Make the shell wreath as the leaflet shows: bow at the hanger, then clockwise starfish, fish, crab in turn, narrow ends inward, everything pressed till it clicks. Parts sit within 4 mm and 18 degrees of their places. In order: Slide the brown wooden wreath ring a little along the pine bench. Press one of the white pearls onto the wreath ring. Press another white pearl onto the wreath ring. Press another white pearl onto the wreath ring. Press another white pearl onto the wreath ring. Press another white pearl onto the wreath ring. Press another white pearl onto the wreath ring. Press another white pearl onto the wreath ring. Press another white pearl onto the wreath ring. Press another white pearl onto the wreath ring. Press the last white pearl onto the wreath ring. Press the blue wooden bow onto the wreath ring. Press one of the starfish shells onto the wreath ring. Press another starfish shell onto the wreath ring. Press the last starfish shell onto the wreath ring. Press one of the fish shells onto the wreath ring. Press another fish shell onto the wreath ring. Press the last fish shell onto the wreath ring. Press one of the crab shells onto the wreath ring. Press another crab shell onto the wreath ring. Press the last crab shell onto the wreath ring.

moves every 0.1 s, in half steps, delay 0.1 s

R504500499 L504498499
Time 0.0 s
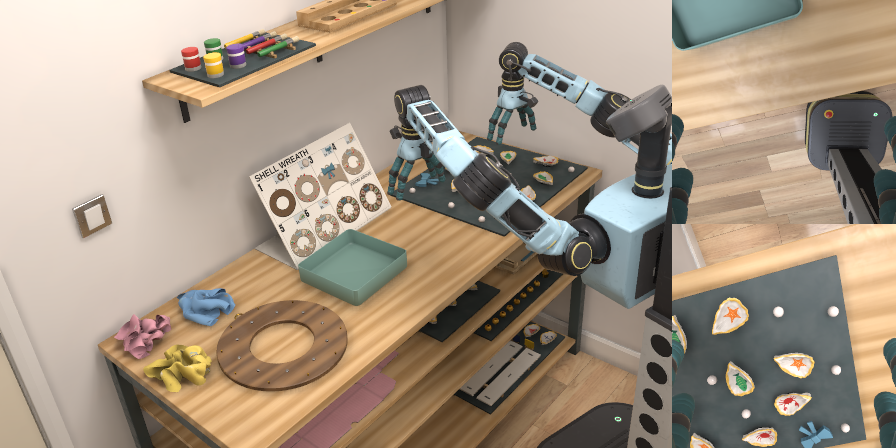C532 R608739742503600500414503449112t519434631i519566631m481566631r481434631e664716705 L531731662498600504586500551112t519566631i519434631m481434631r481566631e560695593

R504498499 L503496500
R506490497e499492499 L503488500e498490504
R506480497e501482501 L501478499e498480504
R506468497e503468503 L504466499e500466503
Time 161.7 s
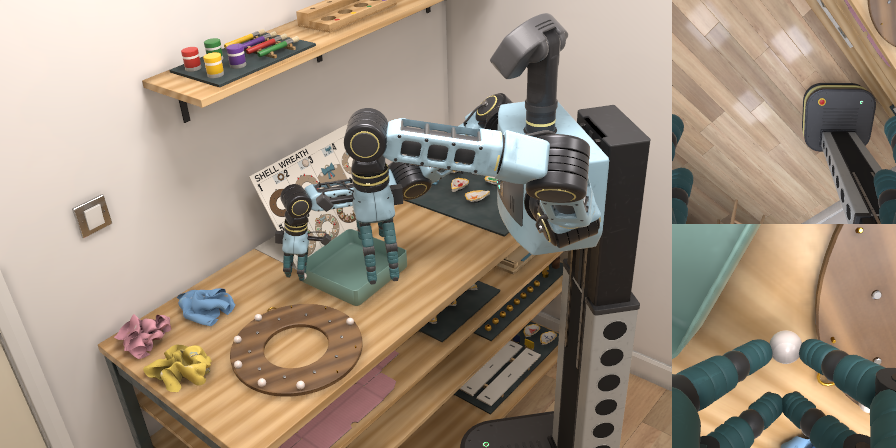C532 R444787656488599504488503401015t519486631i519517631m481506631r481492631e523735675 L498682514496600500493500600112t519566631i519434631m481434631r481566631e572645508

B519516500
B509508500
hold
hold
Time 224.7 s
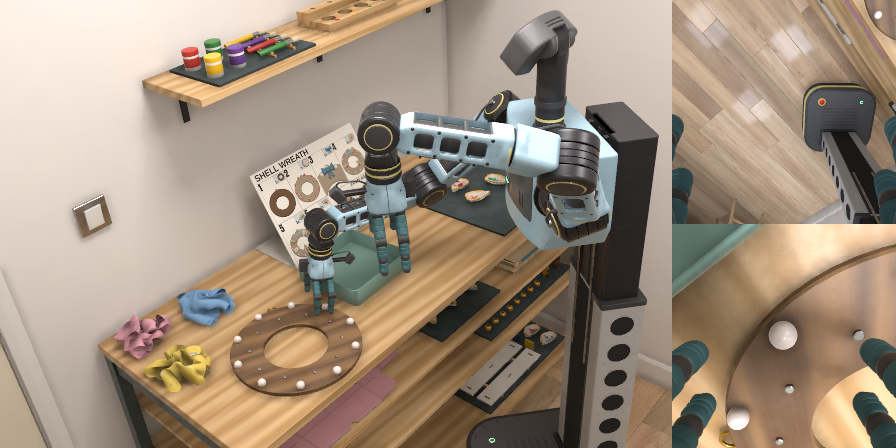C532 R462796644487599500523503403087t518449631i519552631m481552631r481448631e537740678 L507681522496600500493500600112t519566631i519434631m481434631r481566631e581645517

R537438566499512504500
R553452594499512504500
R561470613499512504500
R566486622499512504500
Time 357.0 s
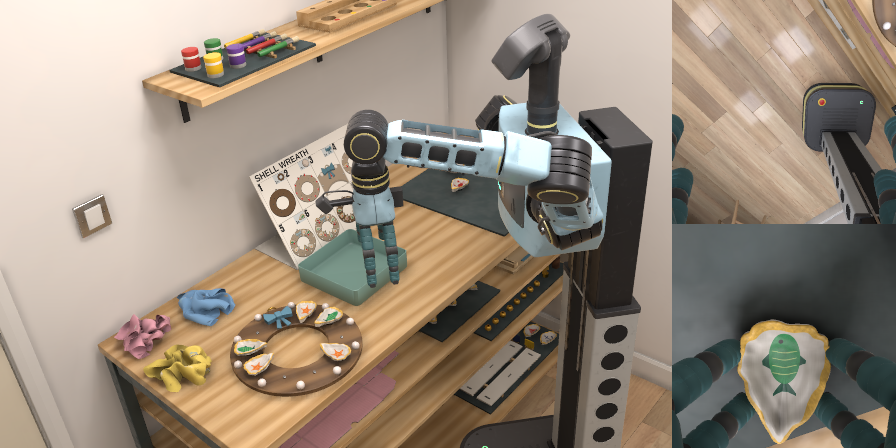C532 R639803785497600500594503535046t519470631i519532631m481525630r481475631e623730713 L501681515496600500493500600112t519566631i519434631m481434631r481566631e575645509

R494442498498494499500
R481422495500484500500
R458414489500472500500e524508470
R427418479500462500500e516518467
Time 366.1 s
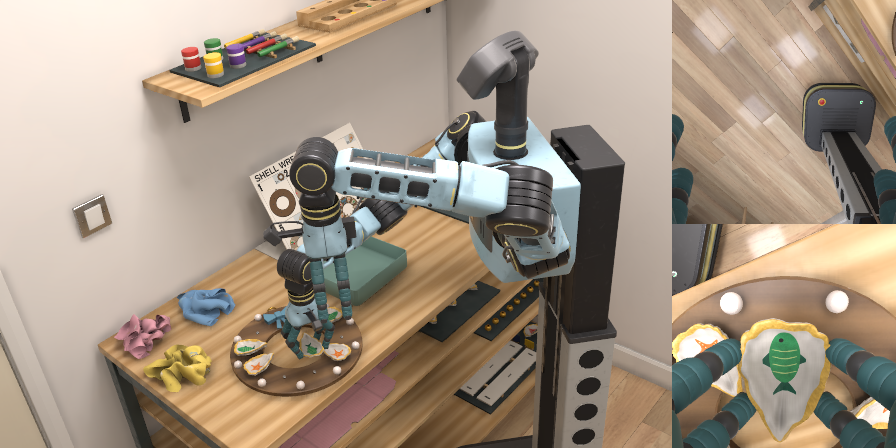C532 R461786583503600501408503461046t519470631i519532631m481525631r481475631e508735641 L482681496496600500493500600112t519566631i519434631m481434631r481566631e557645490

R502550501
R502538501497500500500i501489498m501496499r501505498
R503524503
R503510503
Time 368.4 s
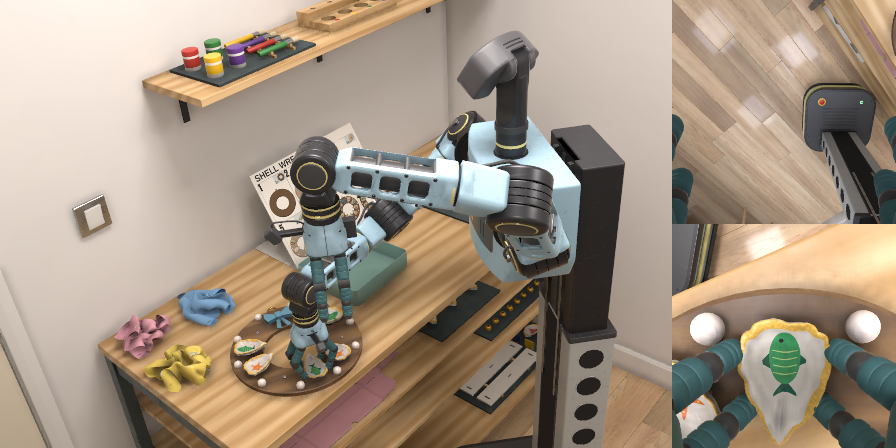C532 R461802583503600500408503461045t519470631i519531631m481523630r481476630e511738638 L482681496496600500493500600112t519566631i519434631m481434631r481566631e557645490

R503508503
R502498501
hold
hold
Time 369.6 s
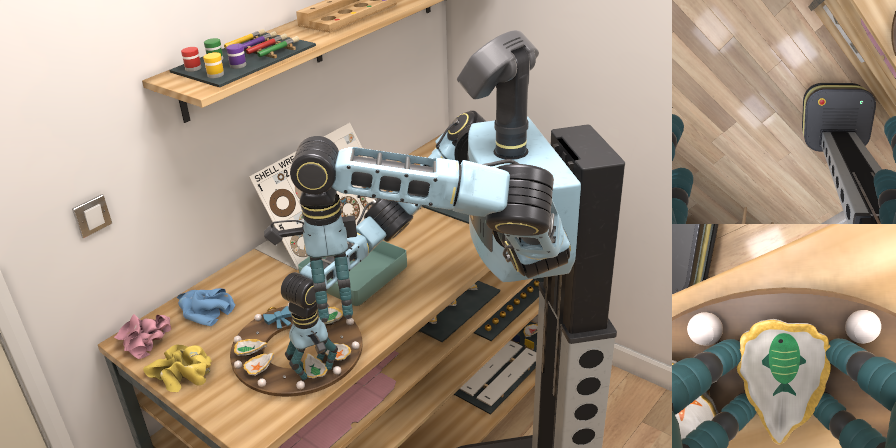C532 R461802583504600499408503461048t519469631i519532631m481525630r481475630e511738638 L482681496496600500493500600112t519566631i519434631m481434631r481566631e557645490

R502478501t500495500i500506500m500511500r500491500
R503458503t500495500i500503500r500490500
R503446503t500499500i500500501
R502454504i500499500m500503500r500496500
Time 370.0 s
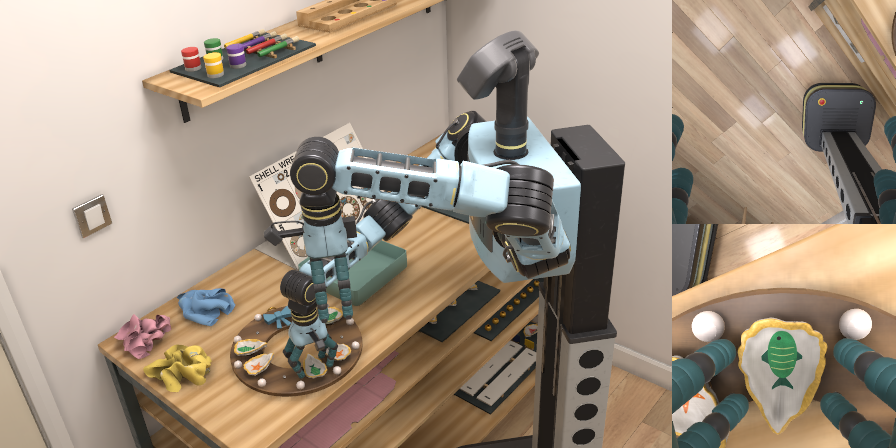C532 R461797583503600499408503461058t519463631i519537631m481534631r481466630e510737640 L482681496496600500493500600112t519566631i519434631m481434631r481566631e557645490

Rr500499500
Ri500499500r500500501
hold
hold
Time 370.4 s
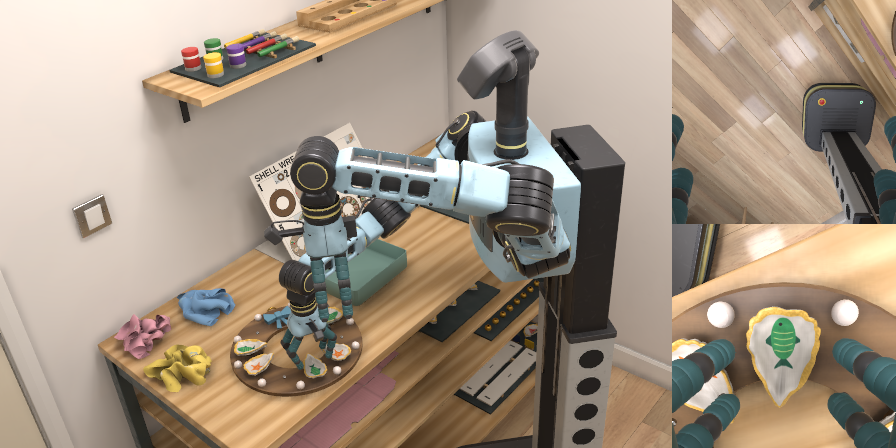C532 R461793583503600500408503461055t519464631i519536631m481535631r481464631e510737640 L482681496496600500493500600112t519566631i519434631m481434631r481566631e557645490

hold
hold
Re511510483
Re521520474
Re526524467
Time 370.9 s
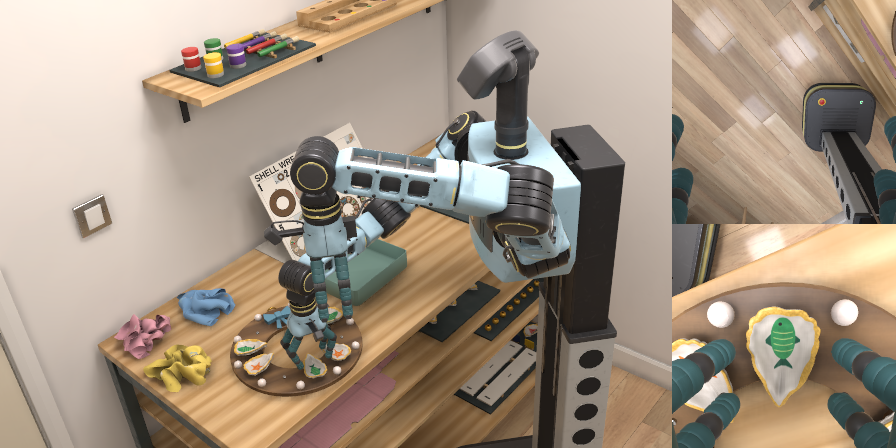C532 R461793583503600499408503461055t519464631i519535631m481535631r481464631e511738638 L482681496496600500493500600112t519566631i519434631m481434631r481566631e557645490

hold
R503500503502500501500
hold
hold
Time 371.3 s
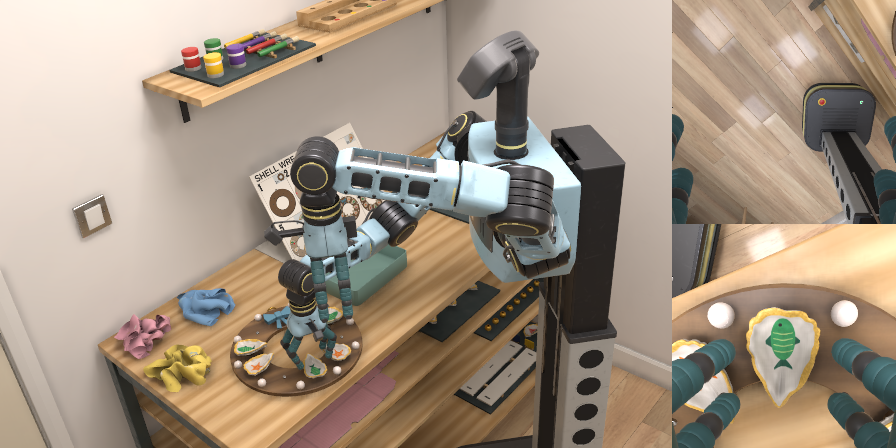C532 R461793583503600500408503461055t519464631i519535631m481535631r481464631e514740636 L482681496496600500493500600112t519566631i519434631m481434631r481566631e557645491

R504478514500512500500
R507460529500524500500
R513454554500536500500
R517462578500544500500
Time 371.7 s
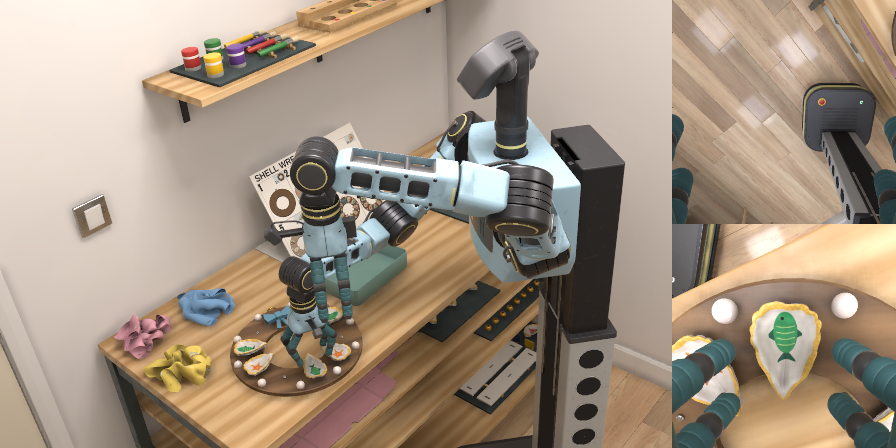C532 R461789585503600499405503468055t519464631i519535631m481536631r481464631e514742639 L482681496496600500493500600112t519566631i519434631m481434631r481566631e557645491

R521476594500548500500
R524484604500548500500
R525492605501548498500
R525496605501548498500
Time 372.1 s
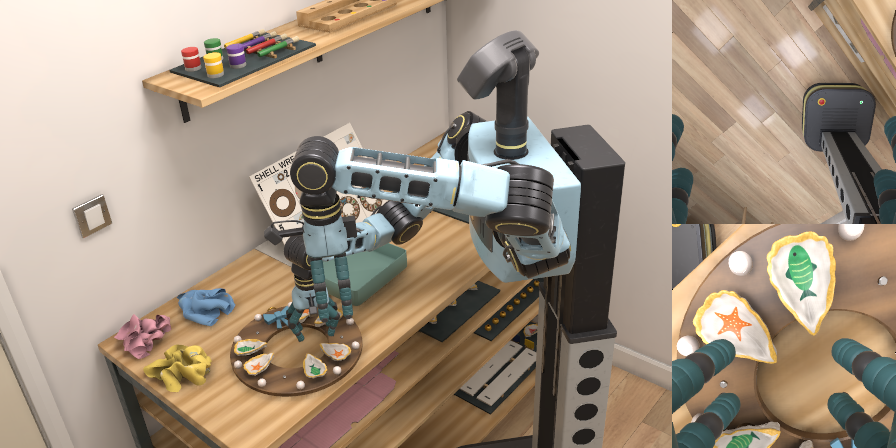C532 R464785597502600498400502491055t519464631i519535631m481536631r481464631e518747648 L482681496496600500493500600112t519566631i519434631m481434631r481566631e557645490

R527500604501548498500
R528500605501548498500
R531500605501548498500
R534500605501548498500
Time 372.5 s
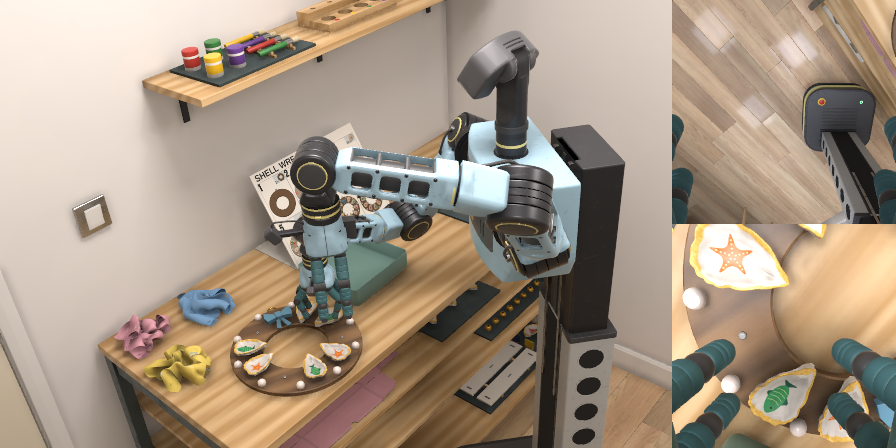C532 R468784616502600497403502522055t519464631i519535631m481536631r481464631e527753661 L482681496496600500493500600112t519566631i519434631m481434631r481566631e557645490

R535500603501546498500
R538502600501544498500
R539502598501544498500
R541502595501544498500e553504553
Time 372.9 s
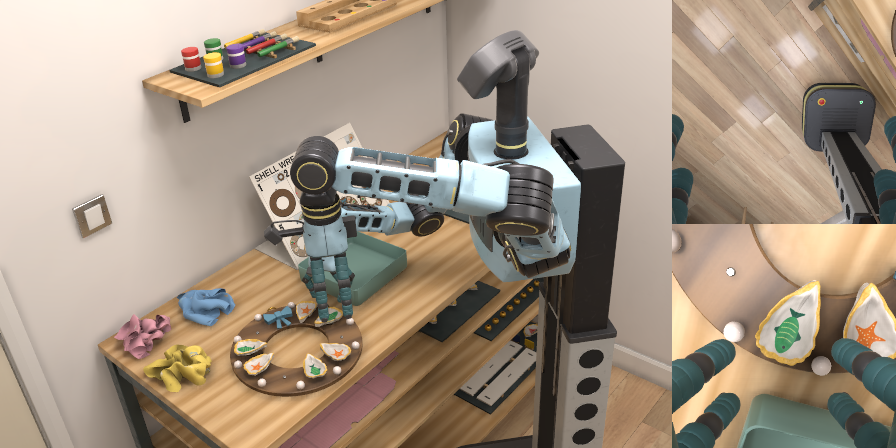C532 R472784631501600496411503545055t519464631i519535631m481536631r481464631e534755668 L482681496496600500493500600112t519566631i519434631m481434631r481566631e557645490

R543502596503542500500e551494567
R544502598503540500500e551482583
R547502597501538498500e554472590
R547500595501538498500e555462591
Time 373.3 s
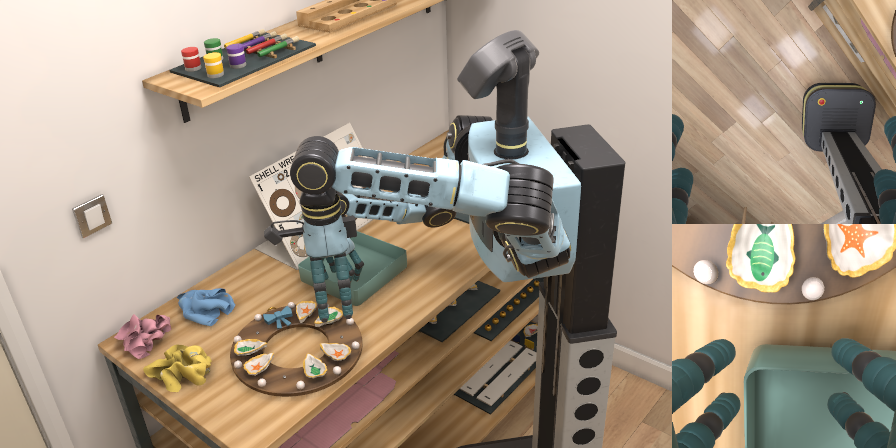C532 R479785647500600497424502566055t519464631i519535631m481536631r481464631e544755678 L482681496496600500493500600112t519566631i519434631m481434631r481566631e557645490

R549498591501538498500e558454591
R549496591500536500500e560446587
R555498591500534500500e566438584
R556500589500532500500e571434575
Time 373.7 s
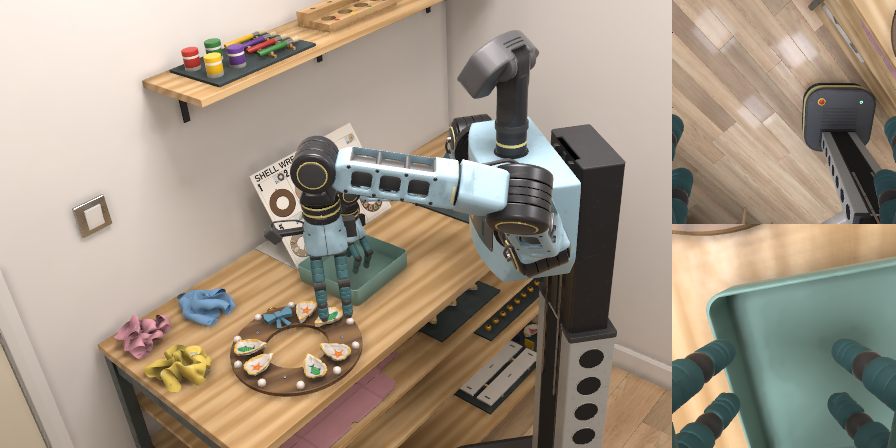C532 R487785664500600497443502582055t519464631i519535631m481536631r481464631e557745698 L482681496496600500493500600112t519566631i519434631m481434631r481566631e556645491

R559500586501532498500e574446552
R560500585501530498500
R560500585501530498500
R563500584501528498500
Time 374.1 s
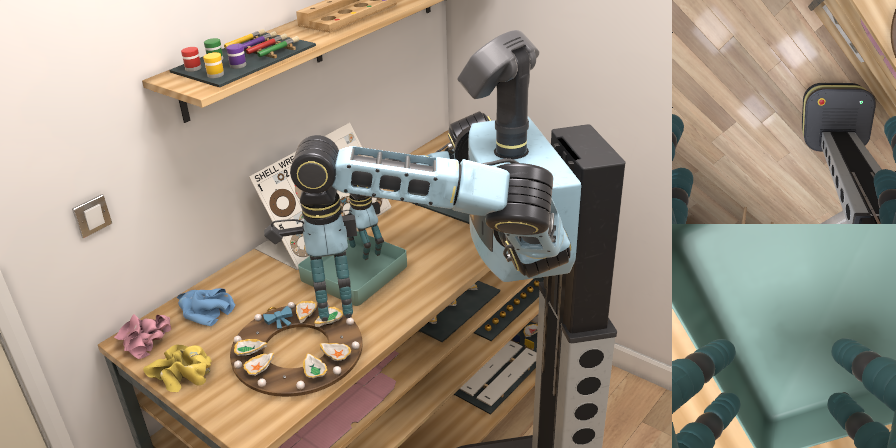C532 R496785679499600496459503591055t519464631i519535631m481536631r481464631e571738704 L482681496496600500493500600112t519566631i519434631m481434631r481566631e556645491

R564502583501526498500
R568502581501524498500
R570502579501524498500
R572500579501524498500
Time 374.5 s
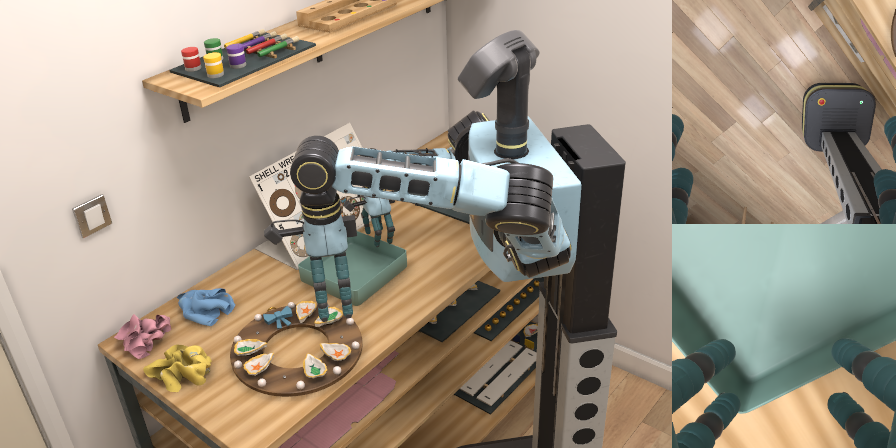C532 R506785693498600496474503596055t519464631i519535631m481536631r481464631e584737701 L482681496496600500493500600112t519566631i519434631m481434631r481566631e556645491

R575498579501522498500
R578498579501520498500
R579498574501518498500
R579498571501518498500
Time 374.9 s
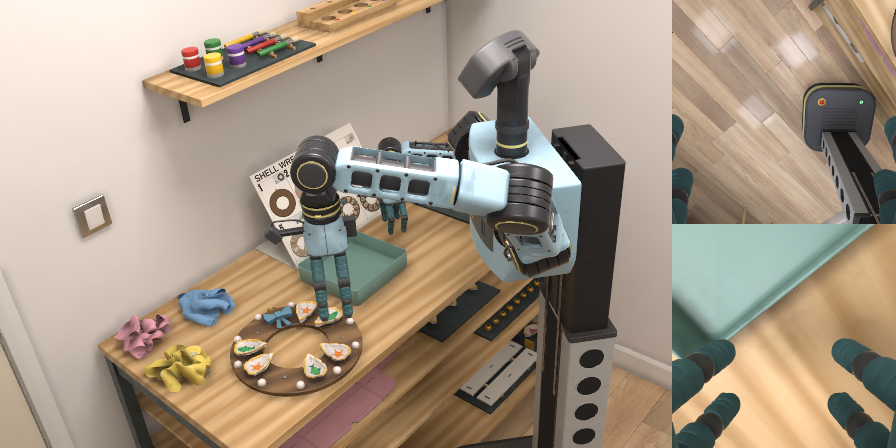C532 R516784705498600496485503599055t519464631i519535631m481536631r481464631e593737698 L482681496496600500493500600112t519566631i519434631m481434631r481566631e556645491

R581500568501516498500
R582502567501514498500
R584504565501514498500
R584504565501512498500
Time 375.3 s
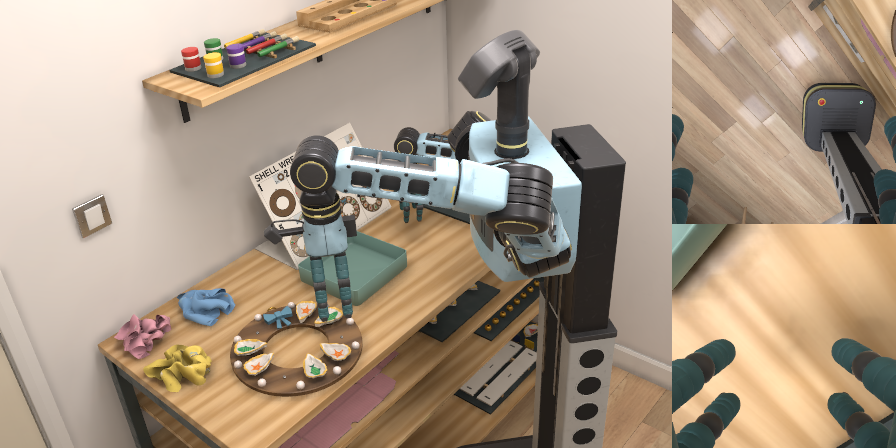C532 R531784719498600496496503600055t519464631i519535631m481536631r481464631e603735691 L482681496496600500493500600112t519566631i519434631m481434631r481566631e556645491

R585504564501512498500
R588504563501510498500
R588502563501510498500e517506473
R589500562501508498500e511510473
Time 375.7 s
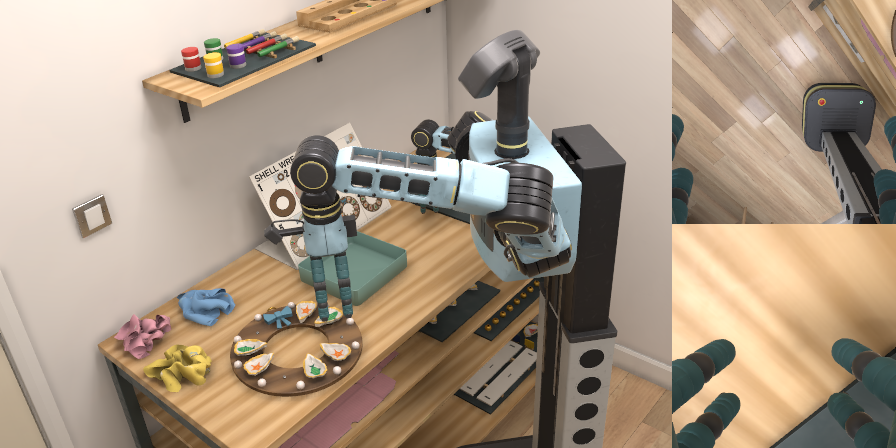C532 R545785730498600497502503600055t519464631i519535631m481536631r481464631e608733687 L482681496496600500493500600112t519566631i519434631m481434631r481566631e556645491

R590498557501508498500
R591500553501506498500
R592498551501506498500e510502485
R589500546e506508487
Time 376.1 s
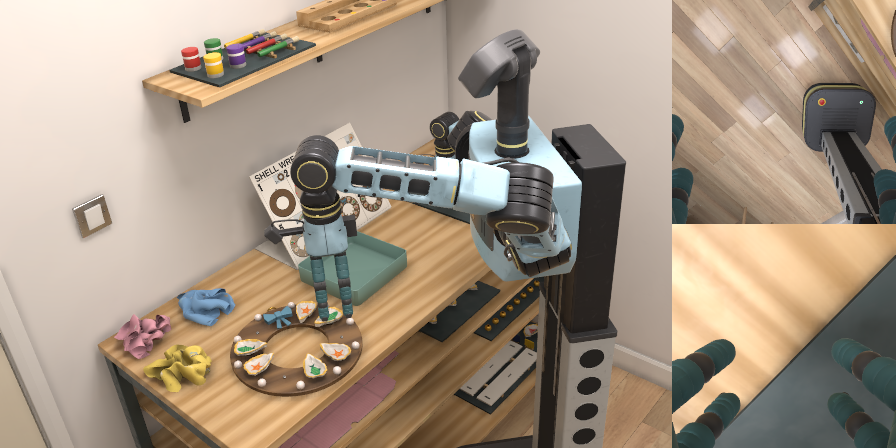C532 R558785739498600497506503600055t519464631i519535631m481536631r481464631e610734685 L482681496496600500493500600112t519566631i519434631m481434631r481566631e556645491

R563500530501504498500
R534500515
hold
hold
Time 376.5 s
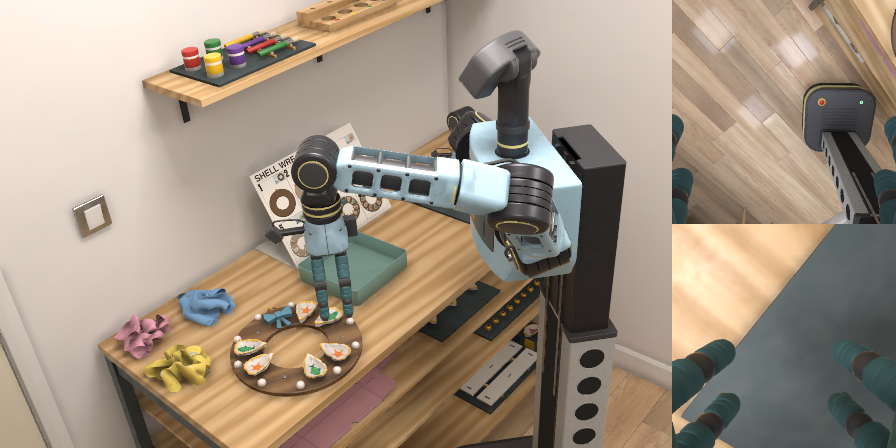C532 R569785746498600497509503600055t519464631i519535631m481536631r481464631e610735683 L482681496496600500493500600112t519566631i519434631m481434631r481566631e556645491

hold
hold
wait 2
R498500499
hold
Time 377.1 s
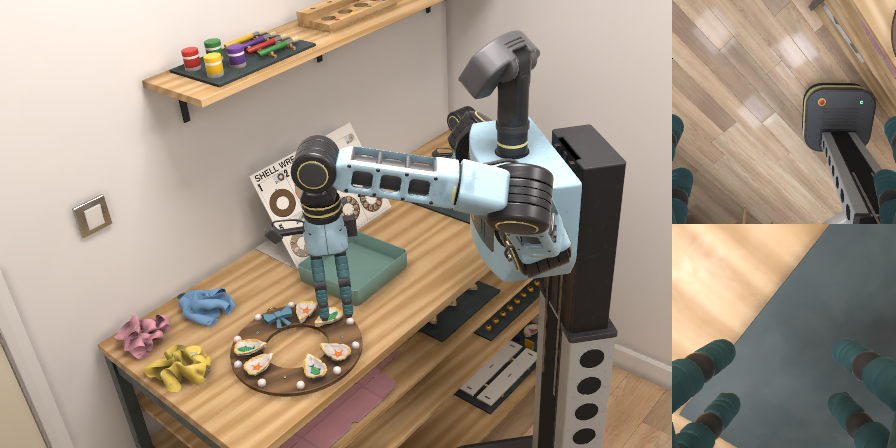C532 R569785746498600498509503600055t519464631i519535631m481536631r481464631e610735683 L482681496496600500493500600112t519566631i519434631m481434631r481566631e556645491

R500500497
hold
R501500498
hold
hold
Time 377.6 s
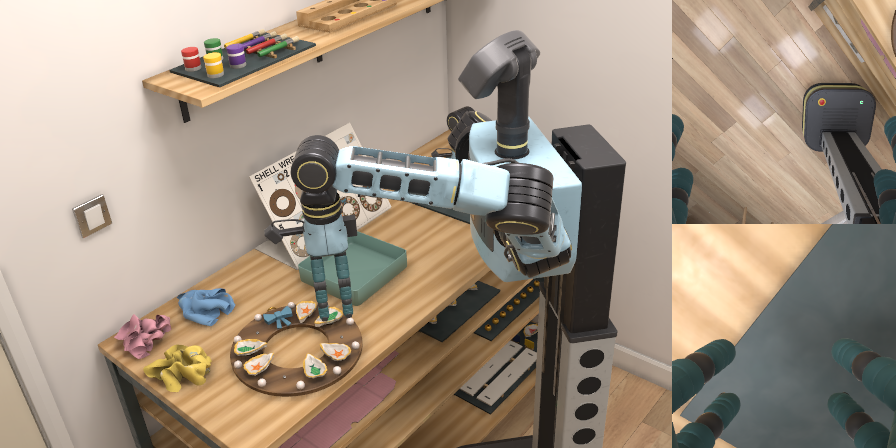C532 R569785745498600498509503600055t519464631i519535631m481536631r481464631e610735683 L482681496496600500493500600112t519566631i519434631m481434631r481566631e556645491

R531500515
R563498530500502500500
R588498540
R596500544500504500500e499498502
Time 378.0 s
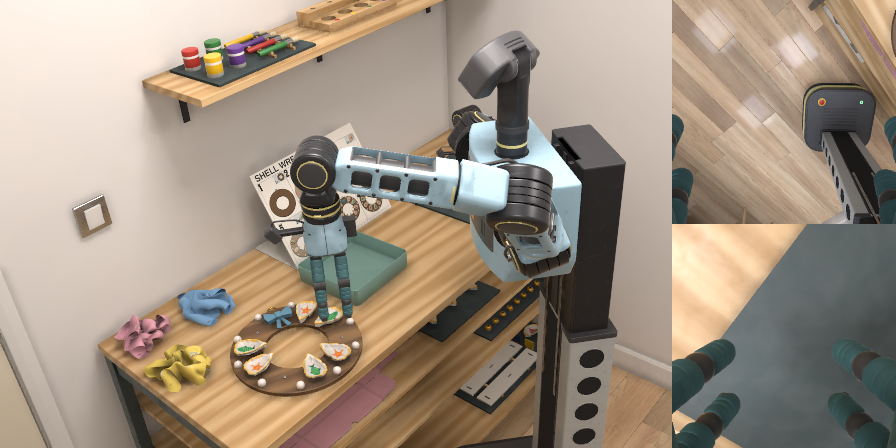C532 R577785749498600497510503599055t519464631i519535631m481536631r481464631e611733683 L482681496496600500493500600112t519566631i519434631m481434631r481566631e556645491

R595504541e495500503
R594508540
R585514535501502498500
R571518529e496496512
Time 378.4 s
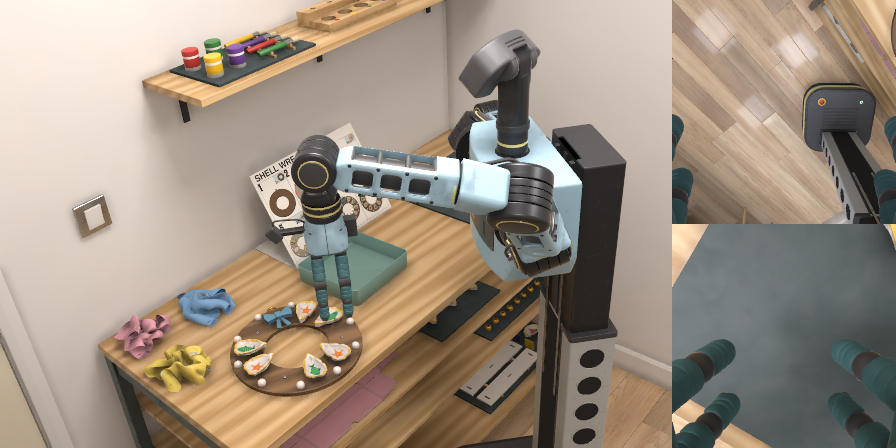C532 R591786756497600497511504599055t519464631i519535631m481536631r481464631e611733684 L482681496496600500493500600112t519566631i519434631m481434631r481566631e556645491

R547514518e494502508
R524508509
hold
hold
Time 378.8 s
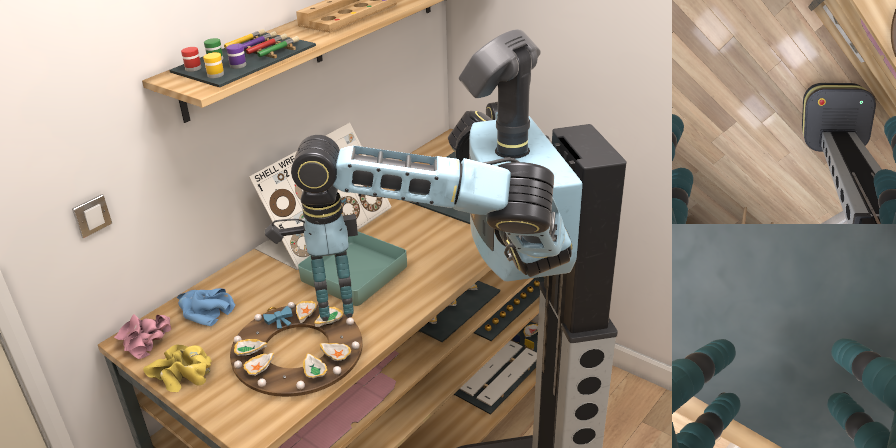C532 R599788759498600497511503599055t519464631i519535631m481536631r481464631e610732686 L482681497496600500493500600112t519566631i519434631m481434631r481566631e556645491

hold
hold
B498498500
B491492500
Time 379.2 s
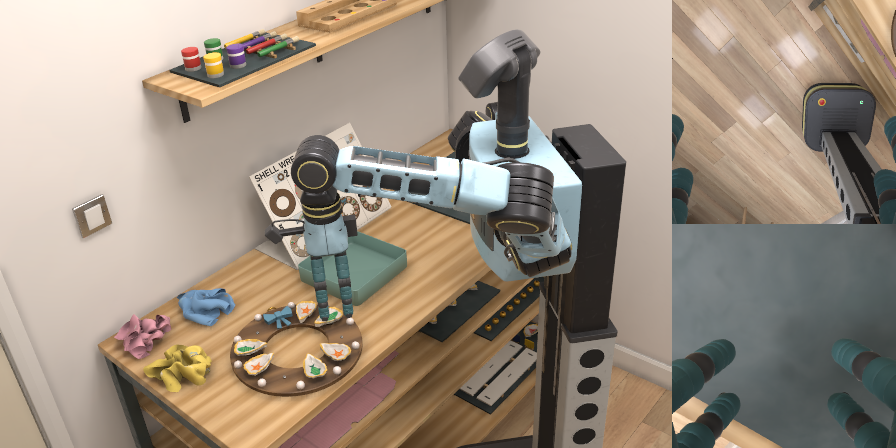C532 R599788759498600497511503599055t519464631i519535631m481536631r481464631e610732686 L482681496496600500493500600112t519566631i519434631m481434631r481566631e556645491

B481483500
B471475500
B462468500
B456462500
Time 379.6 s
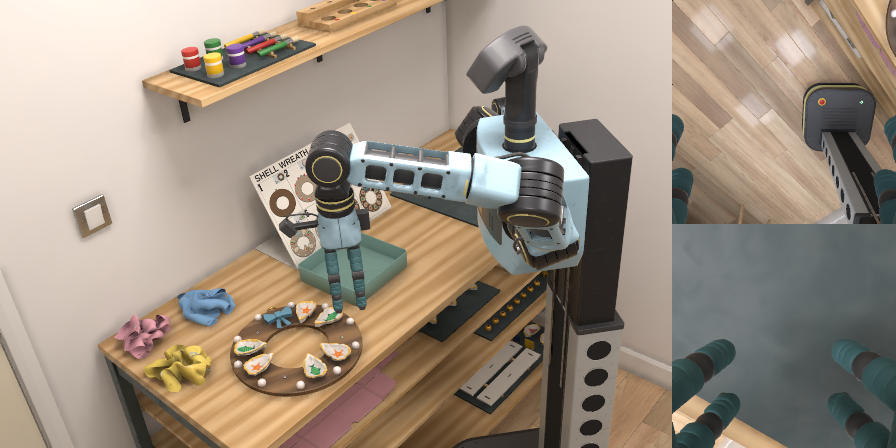C532 R608787769498600498512503599055t519464631i519535631m481536631r481464631e620732696 L492681506496600500493500600112t519566631i519434631m481434631r481566631e567645501

B452459500
B451458500
B452459500
B455461500
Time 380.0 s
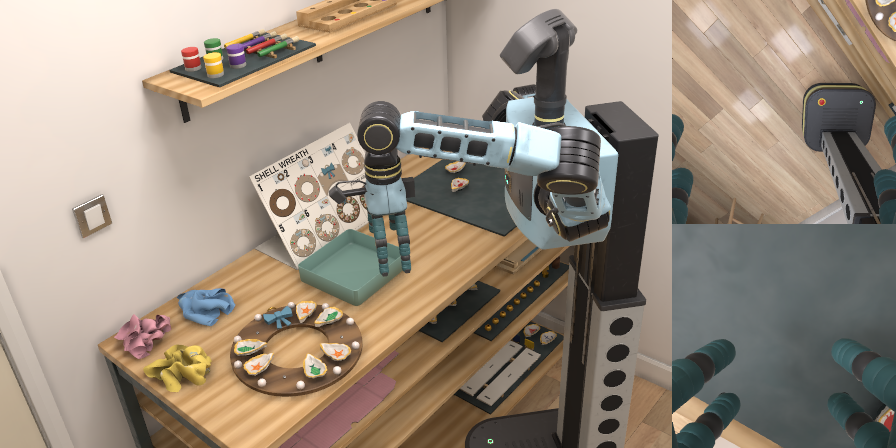C532 R627788789498600497511503599055t519464631i519535631m481536631r481464631e639732716 L511681527496600500493500600112t519566631i519434631m481434631r481566631e585645520

B461466500
B468472500
B477480500
B487489500
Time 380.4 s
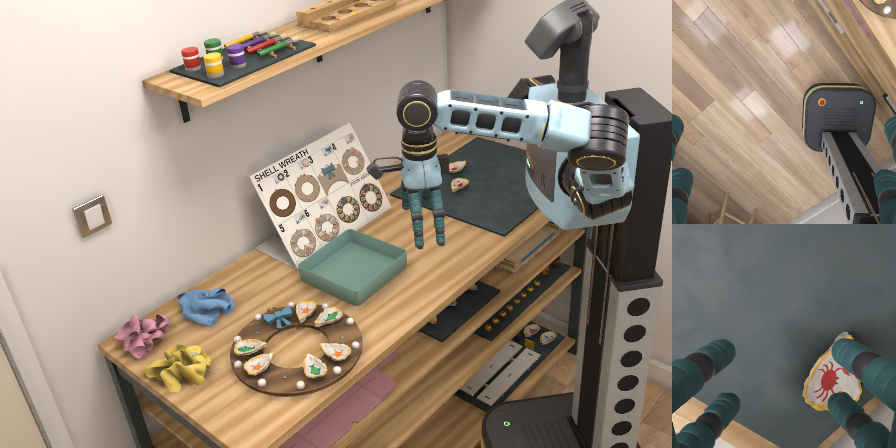C532 R641788803498600497511503599055t519464631i519535631m481536631r481464631e652732729 L525680541495600500493500600112t519566631i519434631m481434631r481566631e598645534

hold
hold
hold
hold
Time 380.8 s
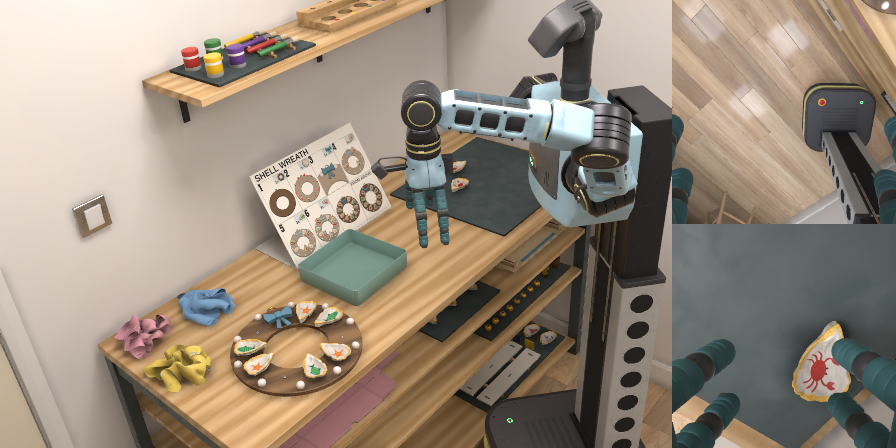C532 R641787803498600498511503599055t519464631i519535631m481536631r481464631e652732730 L524682540496600500493500600112t519566631i519434631m481434631r481566631e599645535

hold
hold
hold
hold
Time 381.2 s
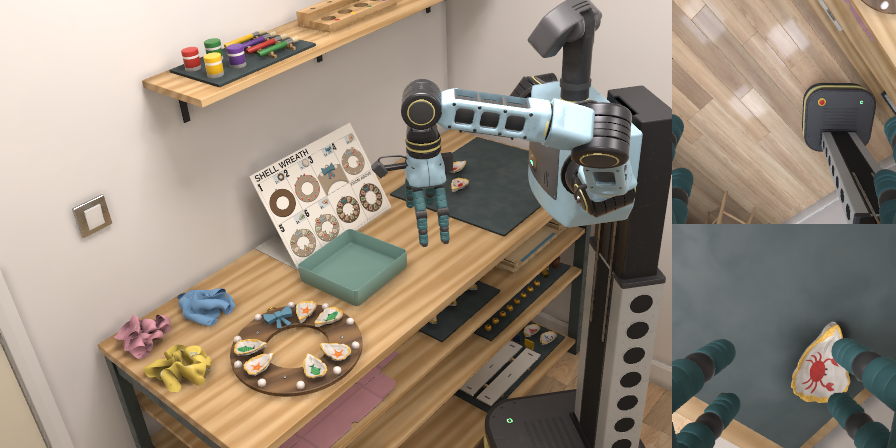C532 R641788803498600497511503599055t519464631i519535631m481536631r481464631e652732730 L525681541496600500493500600112t519566631i519434631m481434631r481566631e599645535

hold
R511498512500504500500
R521500525500508500500
R529502537500512500500
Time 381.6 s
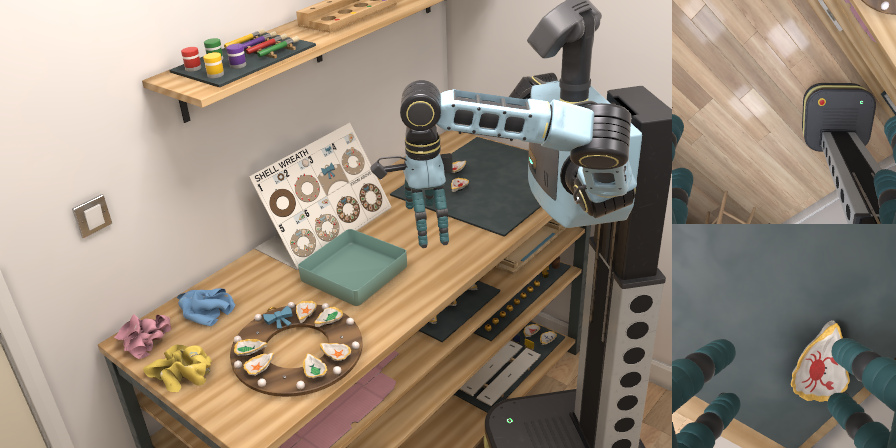C532 R642788805498600497513503599055t519464631i519535631m481536631r481464631e652732731 L525681540496600500493500600112t519566631i519434631m481434631r481566631e599645535

R531506535500512500500
R529514531501514498500
R522522523501512498500
R514520514
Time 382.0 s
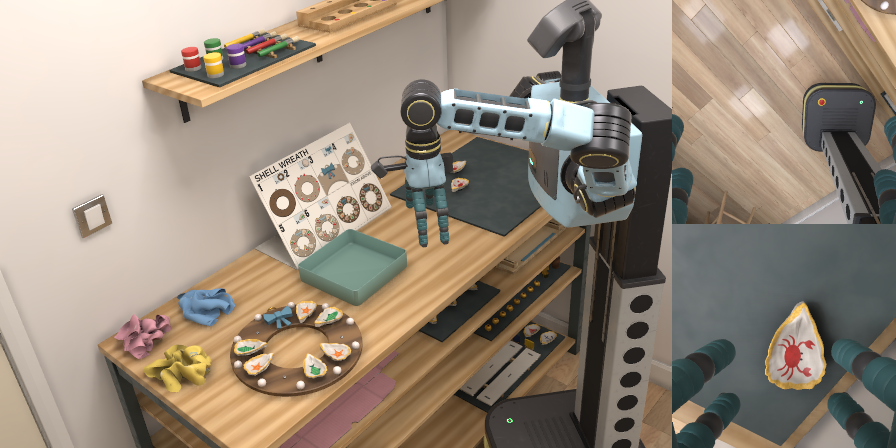C532 R647790811498600497521503598055t519464631i519535631m481536631r481464631e648729737 L525681541496600500493500600112t519566631i519434631m481434631r481566631e599645535

R506512505501504498500
hold
hold
hold
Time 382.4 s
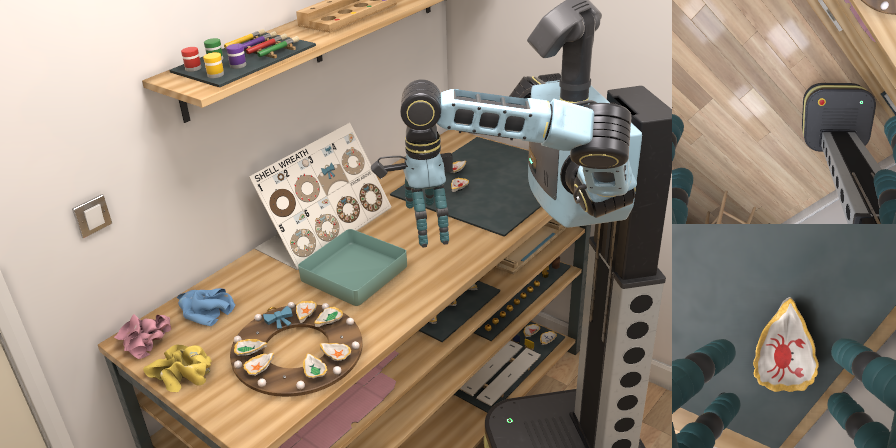C532 R647792812498600497523503597055t519464631i519535631m481536631r481464631e648729738 L525681541496600500493500600112t519566631i519434631m481434631r481566631e599645535

R501524498t500497501i500504500m500503501r500497500
R503546500502502501500
R503558500t500497500i500503500
R502550501
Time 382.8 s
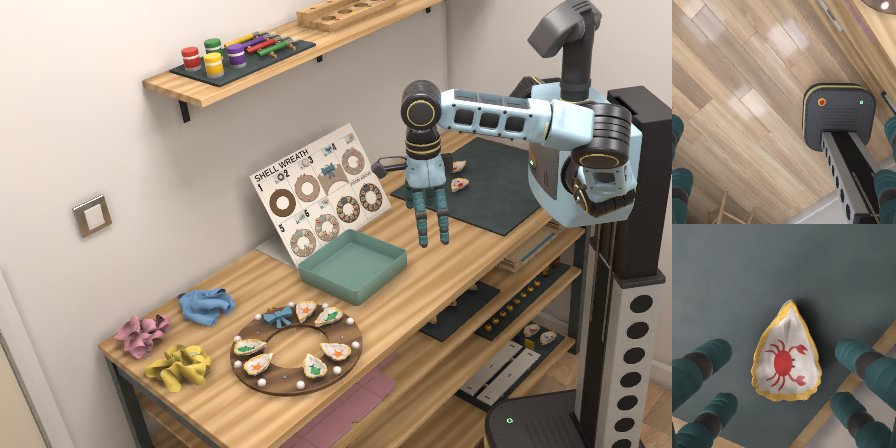C532 R648798812498600498523503597061t519462631i519538631m481538631r481462631e646731738 L525681541496600500493500600112t519566631i519434631m481434631r481566631e599645535

R500534500m500501500
R498520499
hold
hold
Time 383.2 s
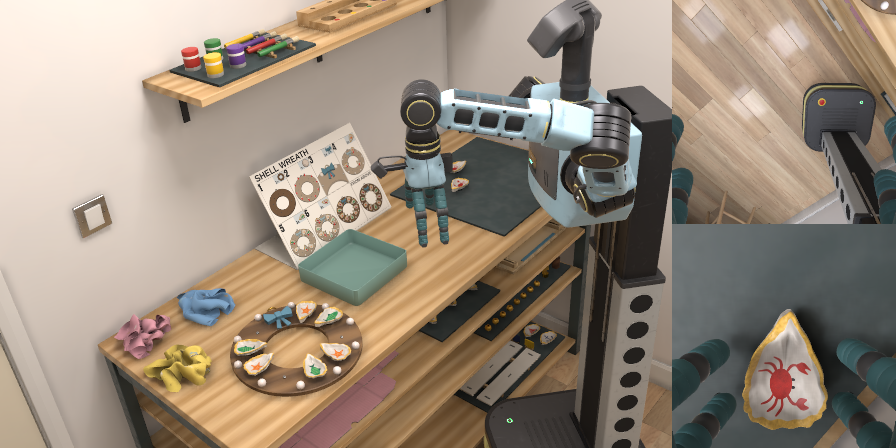C532 R648802812498600498524503597061t519461631i519538631m481539631r481461631e644732739 L525681541496600500493500600112t519566631i519434631m481434631r481566631e599645535

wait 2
Rt500512500i500488500m500488500r500512500
hold
Rt500512500i500488500m500488500r500512500
Rt500512500i500488500m500499500r500501500
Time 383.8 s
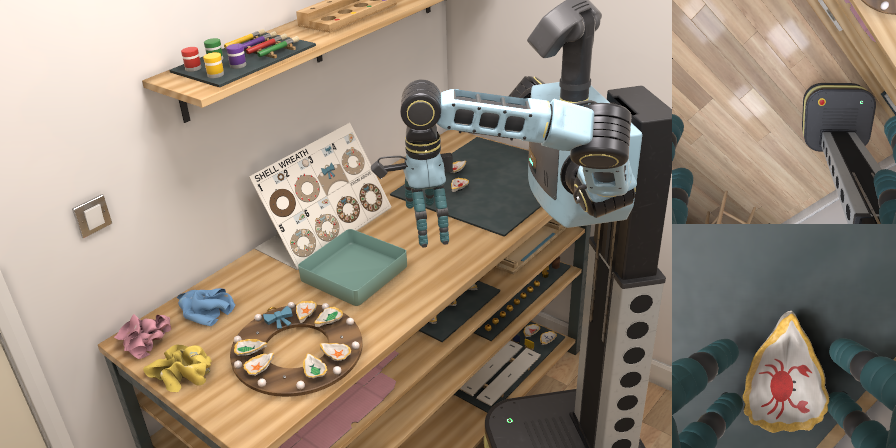C532 R647803812498600498524502597043t519471631i519530631m481532632r481468632e644732739 L525681541496600500493500600112t519566631i519434631m481434631r481566631e599645535

Rt500501500i500498499m500496499r500504499
Rt500501499i500495498m500490498r500509498
Rr500510498
hold
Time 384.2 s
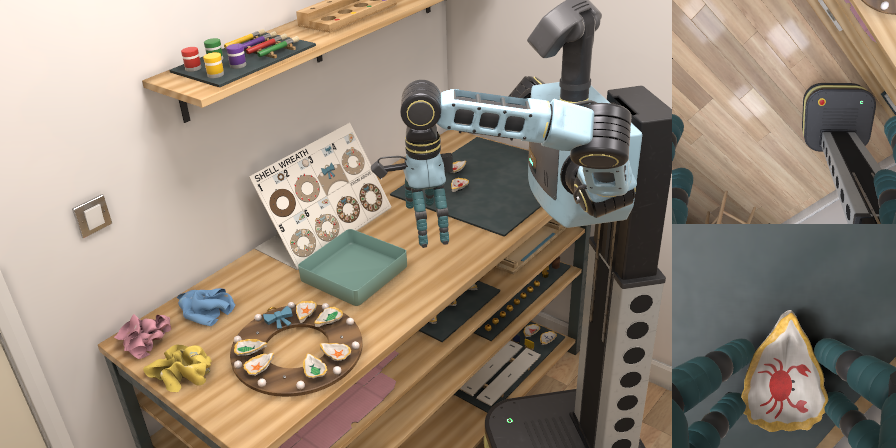C532 R647803812498600498524502597034t519475631i519525631m481532632r481468631e644732739 L525681541496600500493500600112t519566631i519434631m481434631r481566631e599645535

hold
hold
R501478498t500501500r500510498
R501456496
